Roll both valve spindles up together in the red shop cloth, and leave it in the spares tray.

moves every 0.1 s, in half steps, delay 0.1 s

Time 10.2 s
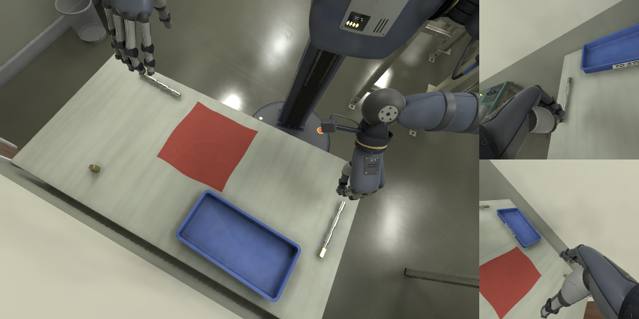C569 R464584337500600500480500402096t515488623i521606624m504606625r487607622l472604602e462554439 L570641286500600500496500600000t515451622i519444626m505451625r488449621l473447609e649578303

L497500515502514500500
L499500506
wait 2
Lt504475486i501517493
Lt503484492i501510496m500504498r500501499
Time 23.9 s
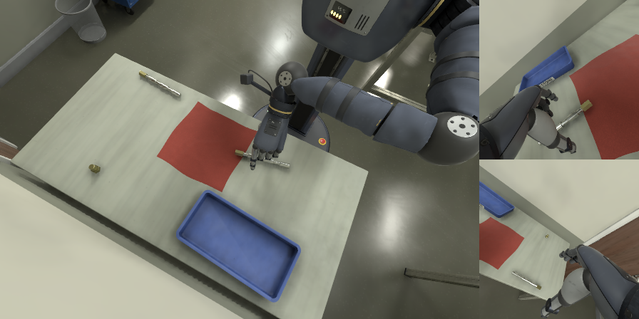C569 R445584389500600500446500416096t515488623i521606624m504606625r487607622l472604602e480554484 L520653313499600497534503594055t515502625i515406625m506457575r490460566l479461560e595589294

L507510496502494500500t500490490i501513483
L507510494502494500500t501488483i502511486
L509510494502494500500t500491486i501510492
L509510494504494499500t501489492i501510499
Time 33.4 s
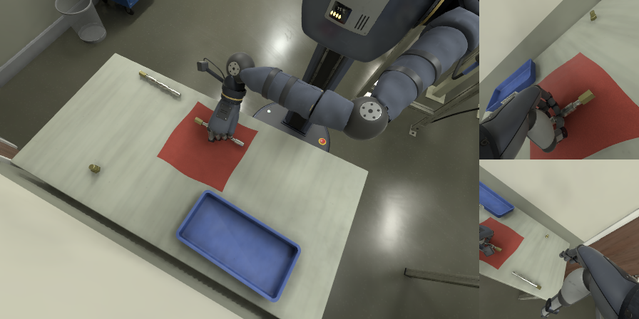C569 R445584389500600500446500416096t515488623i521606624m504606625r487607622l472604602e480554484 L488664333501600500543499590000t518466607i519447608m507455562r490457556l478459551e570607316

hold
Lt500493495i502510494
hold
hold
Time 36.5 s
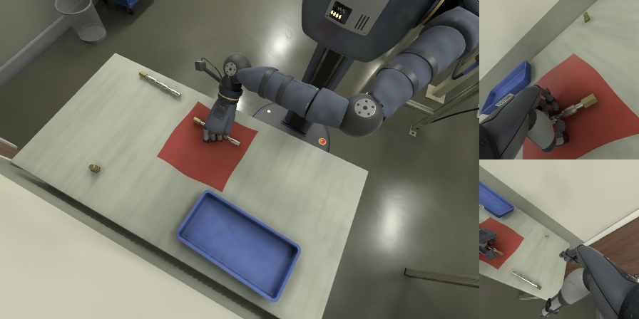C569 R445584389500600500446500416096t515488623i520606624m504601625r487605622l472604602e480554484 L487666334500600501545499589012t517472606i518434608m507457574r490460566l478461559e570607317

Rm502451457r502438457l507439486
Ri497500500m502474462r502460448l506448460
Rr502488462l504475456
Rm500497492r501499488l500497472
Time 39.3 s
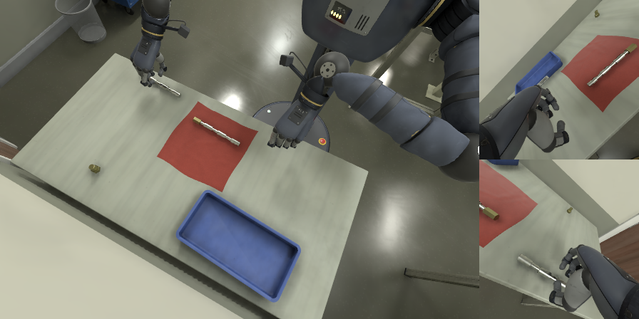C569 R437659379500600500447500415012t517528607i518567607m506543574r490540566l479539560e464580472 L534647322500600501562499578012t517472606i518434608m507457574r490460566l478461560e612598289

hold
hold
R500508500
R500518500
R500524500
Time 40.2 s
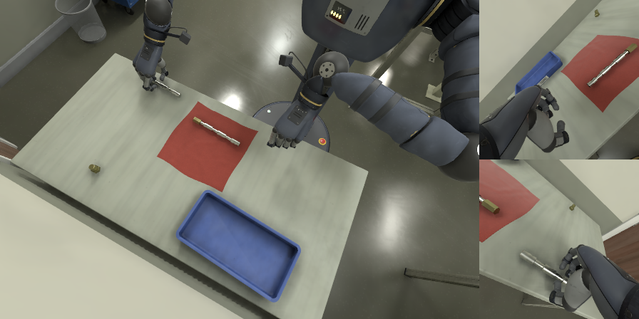C569 R437665379500600500447500415012t517528607i518567607m506543574r490540566l479539560e463583471 L534647322500600501562499578012t517472606i518434608m507457574r490460566l478461560e612597289

hold
hold
hold
Rt500505500i500496501
hold
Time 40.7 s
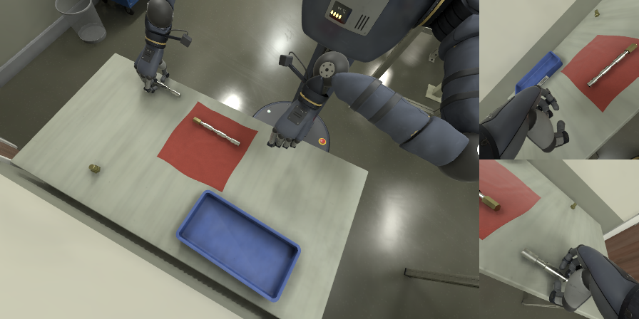C569 R437666379500600500447500415011t517529607i518566608m506543574r490540566l479539560e463584471 L534647322500600501562499578012t517472606i518434608m507457574r490460566l478461560e612598289

Ri500495500
Ri501495500
Ri501495500
Rt500501500i500495500
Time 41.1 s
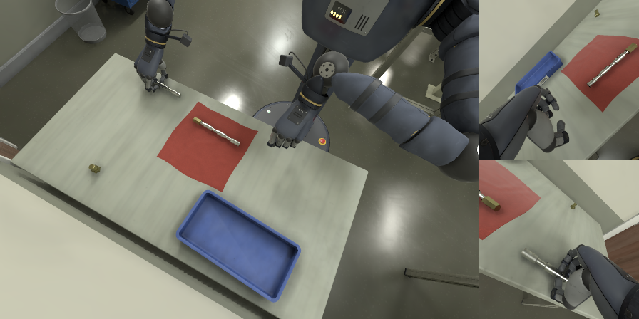C569 R437666379500600500447500415003t517533607i518559608m506543574r490540566l479539560e463584471 L534647322500600501562499578012t517472606i518434608m507457574r490460566l478461560e612598289

Rt500503500i500495500
Rt500503500i500495500
Rt500499499i500499499
Rt501503497i501496497m500500499r500500499l500500499
Rt501507496i501493496m500500497r500500497l500500497
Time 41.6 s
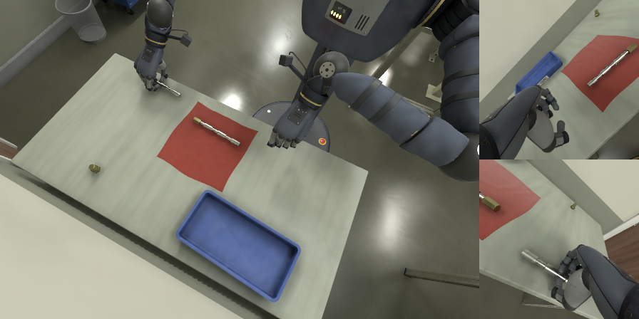C569 R437666379500600500447500415001t517534606i519556608m506543574r490540566l479539559e463584471 L534647322500600501562499578012t517472606i518434608m507457574r490460566l478461560e612598289

Rt501509495i501492495
R500498500t501508496m500500497r500500497l501500497
Rt501509496i502491495m500500497r500500497
R500498500i502491496m500500497r500500497l501501498
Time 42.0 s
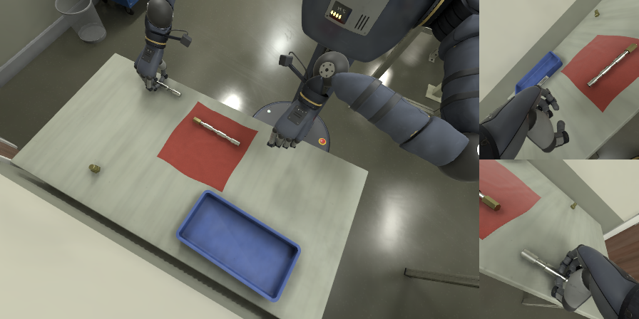C569 R437666379500600500447500415000t518535605i519555607m506543570r490540562l479539556e463584471 L534647322500600501562499578012t517472606i518434608m507457574r490460566l478461560e612598289

Rm500500497r500500497l500500498
Rm500500497r500500497l500500498
hold
Rm500500497r500501498l500501498
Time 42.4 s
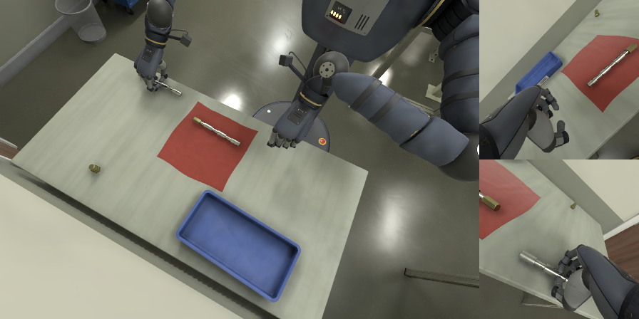C569 R437666379500600500447500415000t518535606i520555608m506543566r491540559l479540553e463584471 L534647322500600501562499578012t517472606i518434608m507457574r490460566l478461560e612597289

hold
hold
R500498500m500501498r499501499l500501499
R500496500
hold
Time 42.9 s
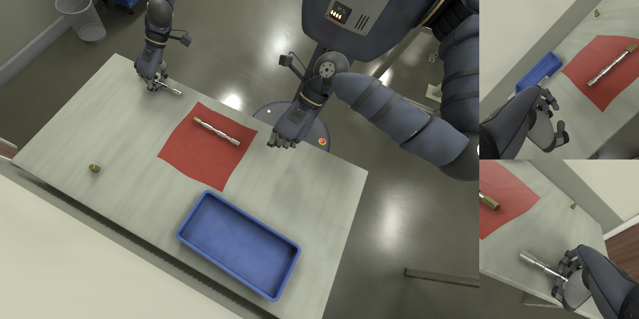C569 R437666379500600500447500415000t517535606i520555608m506544563r490541557l478541551e463583471 L534647322500600501562499578012t517472606i518434608m507457574r490460566l478461560e612598289

R500494500m500501500r500501499
R500490500
R500488500
R500488500
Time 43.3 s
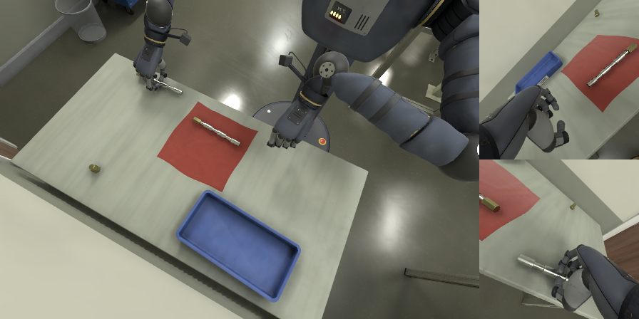C569 R437665379500600500447500415000t517535606i520555608m506545563r490542556l478541551e463583471 L534647322500600501562499578012t517472606i518434608m507457574r490460566l478461560e612597289

R502488500
R502490500
hold
hold
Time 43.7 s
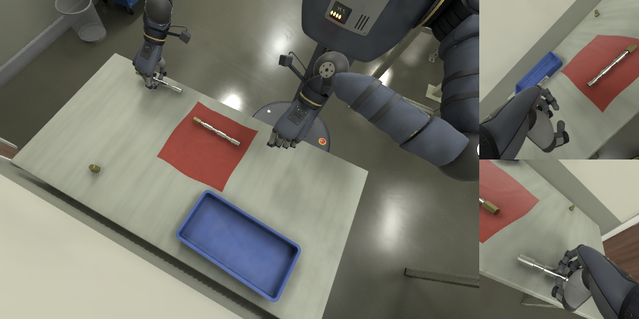C569 R437663379500600500447500415000t517535606i520555608m506545563r490542556l478541551e463582472 L534647322500600501562499578012t517472606i518434608m507457574r490460566l478461560e612597289

hold
R500496480502502498500
R501494459505504495500
R503494448507504494500t503509496r500501499
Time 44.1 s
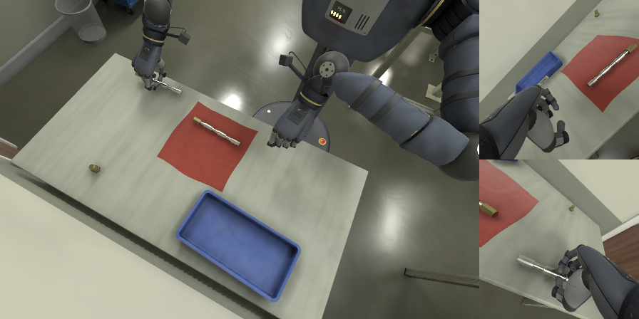C569 R437663375502600502446502416000t517535606i520555608m506545563r490542556l478541551e462587469 L534647322500600501562499578012t517472606i518434608m507457574r490460566l478461560e612597289

R505494448507504494500
R511492446507504494500
R515492446507504496500
R517492447507504496500
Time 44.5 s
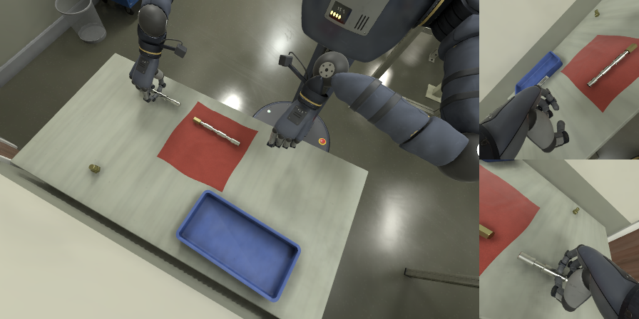C569 R439661363506600507444509418000t518535606i520555608m506545563r490543556l478541551e459601459 L534647322500600501562499578012t517472606i518434608m507457574r490460566l478461560e612597289

R521494448507504496500
R526496453505504497500
R531496456503504497500
R541494456503502497500
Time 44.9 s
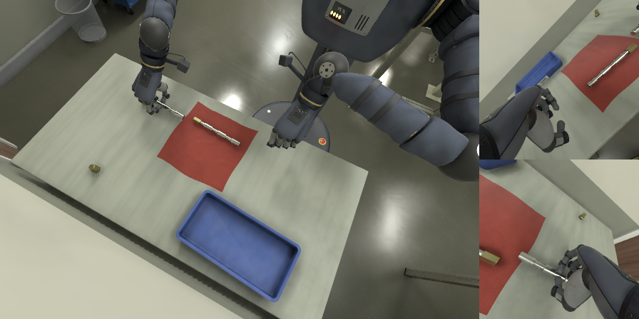C569 R445661353510599511441515420000t518535606i520555608m506545563r490543556l478541551e458610448 L534647322500600501562499578012t517472606i518434608m507457574r490460566l478461560e612597289

R550494456503502497500
R556496459503502497500
R559498462503502497500
R558498465
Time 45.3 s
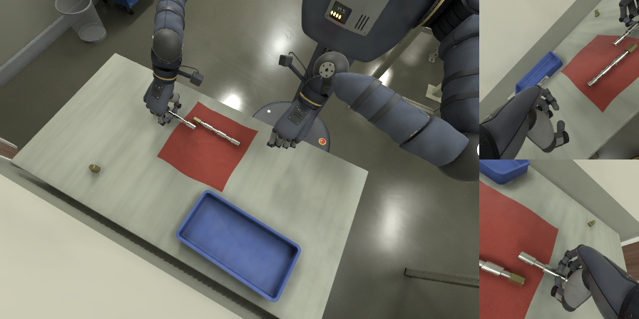C569 R457660344512598514441518422000t518535606i520555608m506545563r490543556l478541551e459616437 L534647322500600501562499578012t517472606i518434608m507457574r490460566l478461560e612597289

R556496467
R554498467
R552500468e507514457
R551500470e507512459
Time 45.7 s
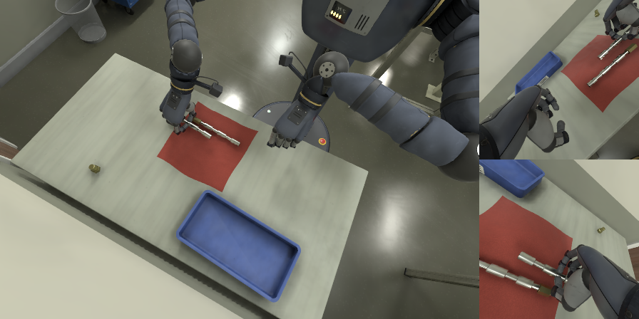C569 R469660337512598514440518422000t518535606i520555608m506545563r490543556l478541551e460620428 L534647322500600501562499578012t517472606i518434608m507457574r490460566l478461560e612597289

R547502473e510514461
R546502476
R544500478
R541500483
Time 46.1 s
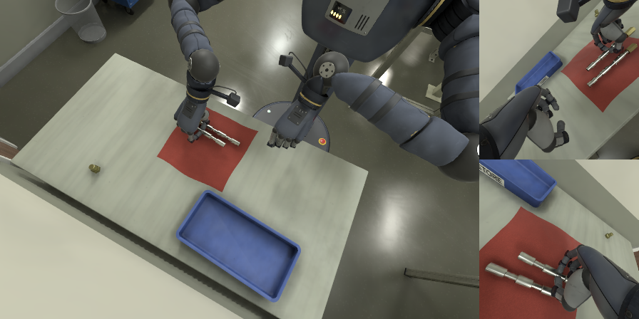C569 R479661331512598514440518422000t518535606i520555608m506545563r490543556l478541551e463624420 L534647322500600501562499578012t517472606i518434608m507457574r490460566l478461560e612597289

R536500486502500498500
R521498491
R507498496500500500500
hold
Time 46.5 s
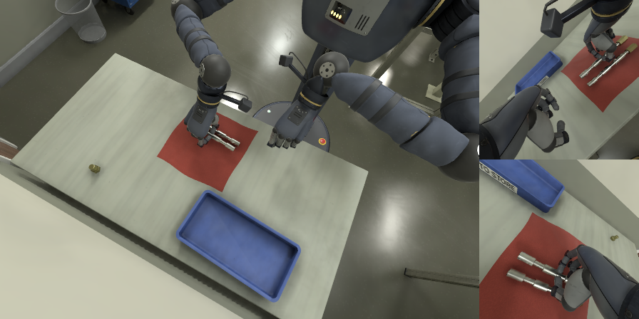C569 R484661329513598515440519422000t518535606i520555608m506545563r490543556l478541551e464625416 L534647322500600501562499578012t517472606i518434608m507457574r490460566l478461560e612597289

hold
R501502504498498500500
R503504505496498501500
R503506505496498501500
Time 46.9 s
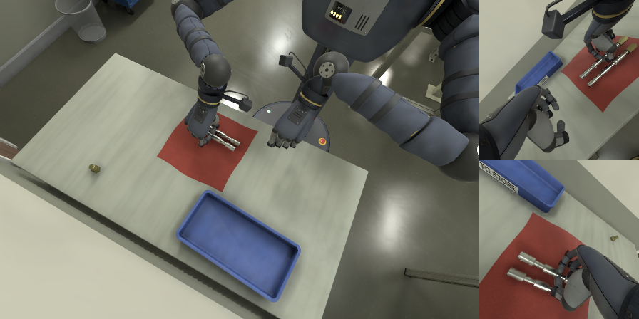C569 R484662330512598513441518421000t518535606i520555608m506545563r490543556l478541551e464625417 L534647322500600501562499578012t517472606i518434608m507457574r490460566l478461560e612597289

R503508505495496503500
R503508505495496503500
R503506505496496501500
R503502503
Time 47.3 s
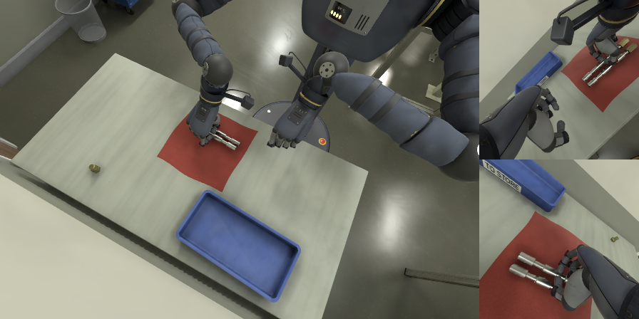C569 R484663331510599510443514419000t518535606i520555608m506545563r490543556l478541551e464626420 L534647322500600501562499578012t517472606i518434608m507457574r490460566l478461560e612597289

hold
hold
R500500500t501504498i500495497
Rt499500500i500499500
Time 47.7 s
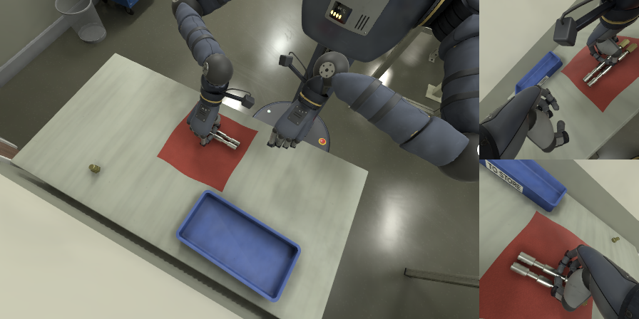C569 R485664331510599510443514419000t518535606i520555608m506545563r490543556l478541551e464626420 L534647322500600501562499578012t517472606i518434608m507457574r490460566l478461560e612597289

Rt500499500i500501500
Rt500497501i500503500
Rt500495500i499509500m500499503r500499502l500499502
Rt500497500m500499506r500497503l501497503
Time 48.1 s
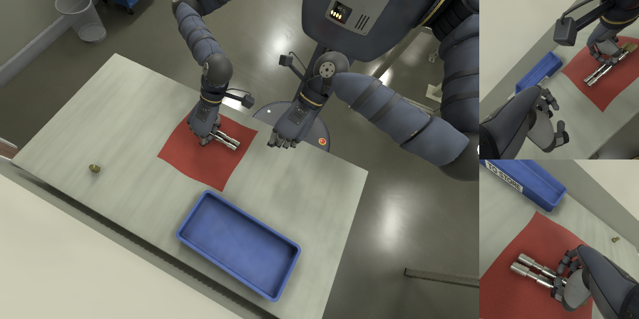C569 R485664331510599510443514419005t518532607i520559608m506545563r490543556l478541551e464626420 L534647322500600501562499578012t517472606i518434608m507457574r490460566l478461560e612597289

Ri499504499m500500506r500498506l500498505
Ri499501500m500500506r500499504
Ri499500500m500499505l500500502
Rm500499504r500500502l501500502
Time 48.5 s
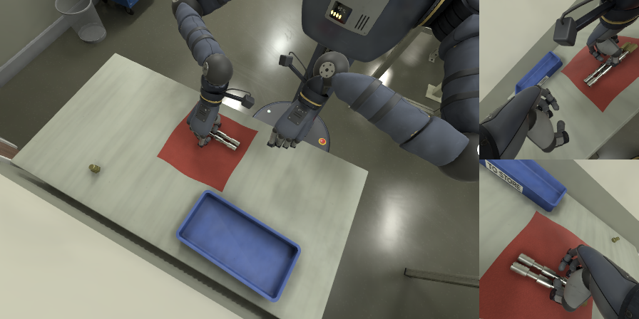C569 R485664331510599510443514419008t518531607i518563608m506544572r490540562l478539556e464626420 L534647322500600501562499578012t517472606i518434608m507457574r490460566l478461560e612597289

hold
Rr500500502
Rm500500501r500500502l500500502
R500496500r500500502 L497500503500502500500
R500488500r500500502 L491502506
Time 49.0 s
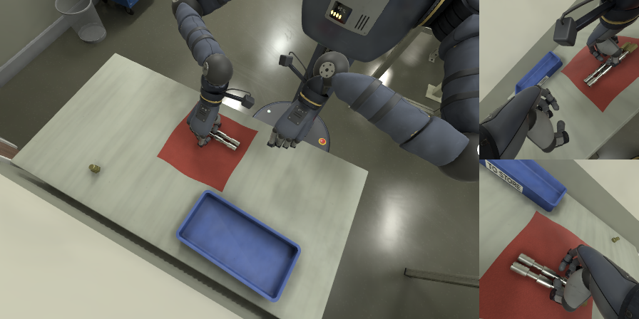C569 R485663331510599510443514419007t518531607i518563608m506543574r490540565l479539559e464626420 L534647322500600501563499578012t517472606i518434608m507457574r490460566l478461560e612597289

R500480500 L483504508498504500500
R500478500 L480504511
R500478500 L478504511500504502500
R500478500 L478504513500506502500
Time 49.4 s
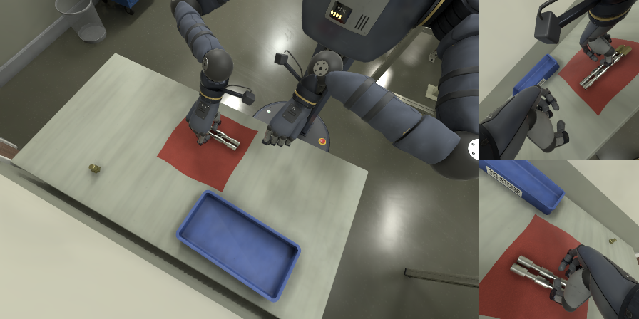C569 R485659331510599510443514419007t518531607i518563608m506543574r490540566l479539559e463625419 L530648324500600500565500576012t517472606i518434608m507457574r490460566l478461560e608598290

R499478504500496502500 L478504513498506500500
R495478513498490502500 L476504513498504500500
R487480525497480503500 L474506514498504502500e479512509
R482482537495472505500 L474506514498506502500
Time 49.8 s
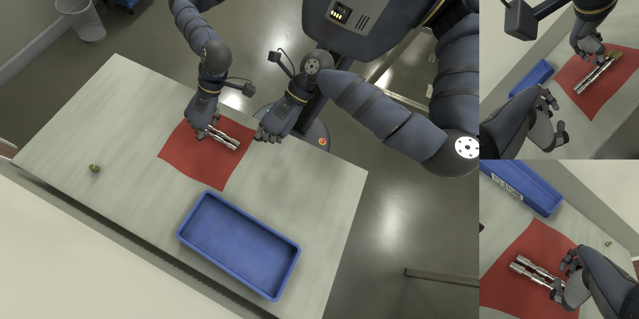C569 R483654334508599510450512414007t518531607i518563608m506543574r490540566l479539559e461622423 L524649327499600499568501574012t517472606i518434608m507457574r490460566l478461560e603599292

R477482546493470506500 L474506512498506500500
R476486550493468506500 L474504514500506500500
R477492552491472504500 L476504513500504502500
R477498554490478502500 L478504511498504502500
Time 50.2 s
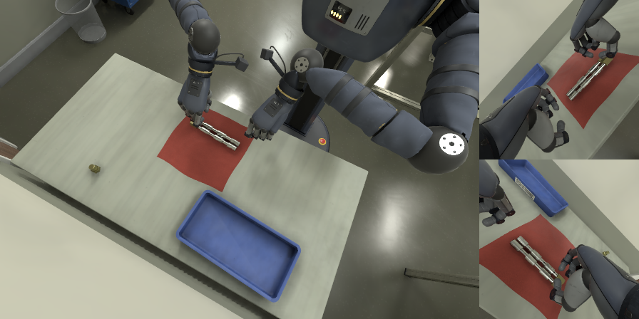C569 R478652344502600505470505405007t518531607i518563608m506543574r490540566l479539559e458614441 L519651330499600499571502571012t517472606i518434608m507457574r490460566l478461560e598600294

R475500555488482503500 L482506510498504502500
R477500554488486503500 L482506510500504500500
R485498542490490502500 L487504507500504500500
L495500503
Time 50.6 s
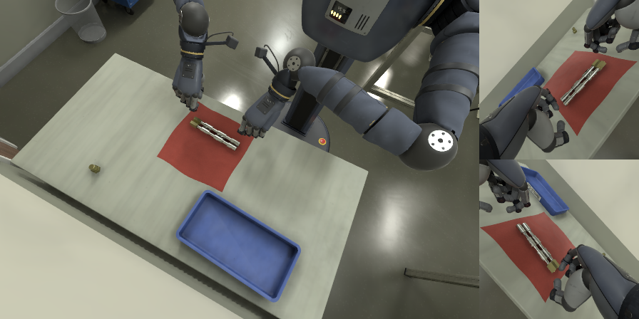C569 R473651355499600497481497402007t518531607i518563608m506543574r490540566l479539559e459602458 L515652332498600498573503569012t517472606i518434608m507457574r490460566l478461560e595601295

R498500502
hold
hold
Rt500499501i499501502m500500501 L500500502
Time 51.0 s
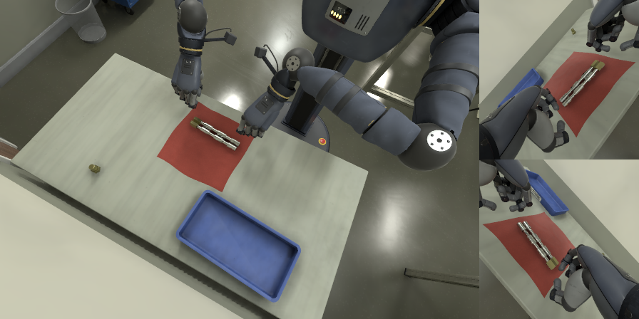C569 R473651355499600496481496402007t518531607i518563608m506543574r490540566l479539559e459601459 L515652331498600498573503568012t517472606i518434608m507457574r490460566l478461560e595600295

Rt500493509i499510511m499501512
Rt500479517i501525517m498511532
Rt500466515i504535513m498537545
Rt498469507i506529504m501558536
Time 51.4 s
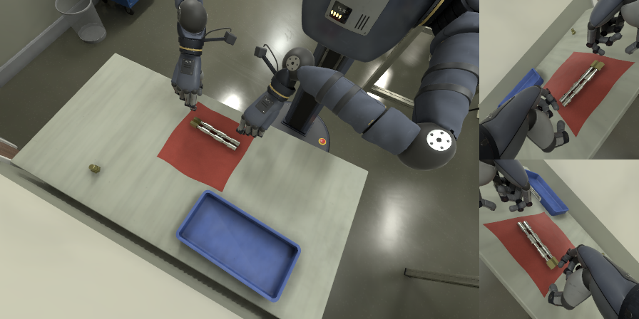C569 R473651355499600496481496402048t518509624i518590626m504556609r490540566l479539559e459601459 L515652332498600498573503568012t517472606i518434608m507457574r490460566l478461560e595601295

Rt498480500i505515499m502544516
Rt498490498i503505498m502525501
Rm501511500
Rm500507500
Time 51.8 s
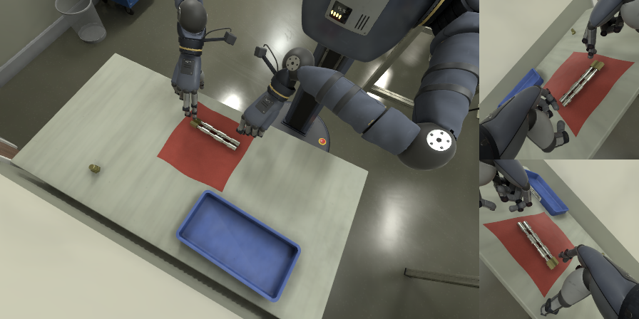C569 R473651355499600496481496402096t516489623i523602625m506603625r490540566l479539559e459601459 L515652332498600498573503568012t517472606i518434608m507457574r490460566l478461560e595601295

hold
hold
Lt500501501i499499502m500500501
Lt501507509i499491511m499499512
Lt502518517i500476517m498490532
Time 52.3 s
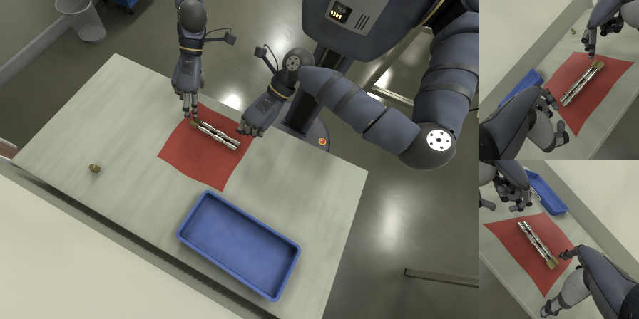C569 R473651355499600496481496402096t516488623i523602626m506607625r490540566l479539559e459601459 L515652332498600498573503568015t518474609i517431612m506457578r490460566l478461560e595601295

Lt500531515i503467513m499461546
Lt498529507i506473504m501441535
Lt498521500i506487499m502457516
Lt498510499i504495499m501476502
